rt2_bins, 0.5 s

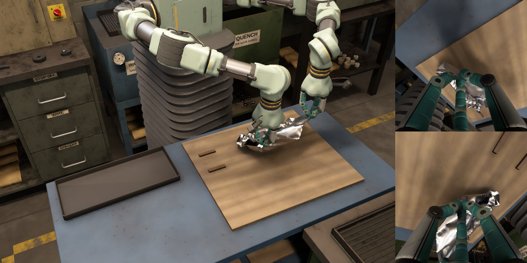R 588 -53 103, -6 1 -100, -97 24 6, 0, tips 0 -7 148, 5 4 150, -5 4 147. L 587 150 123, 0 0 -100, 98 -19 0, 0, tips 0 8 148, 4 -5 148, -5 -4 149. Camera 1253 -711 921, -65 40 -64, 55 83 -4

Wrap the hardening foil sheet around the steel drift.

0 128 128 128 128 128 128 174 128 128 128 128 128 128 128 128 128 128 128 128 128 128 128 177 128 128 128 128 128 128 128 128 128
